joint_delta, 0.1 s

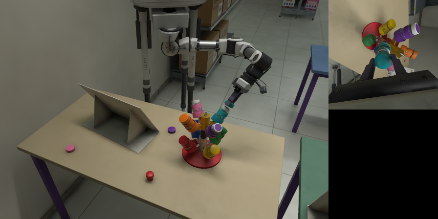R joints -81 91 78 88 58 88 125, 716 220 280, 15 -55 -82, 67 -55 49, 45. Torso joints 678. Base. Camera 1608 -149 926, -80 6 -59, 9 100 -2

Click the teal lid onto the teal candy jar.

R501496503502504496500490 B500500500
